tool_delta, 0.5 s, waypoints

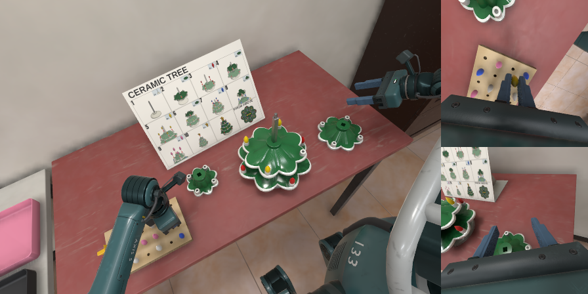R 339 569 544, -70 53 48, 57 0 82, 65. L -232 637 198, 0 100 0, 59 0 -81, 14. Base. Camera 1518, -12 82 56, 99 15 0

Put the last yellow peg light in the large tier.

R500500500 L564532433500500503496 B500500500
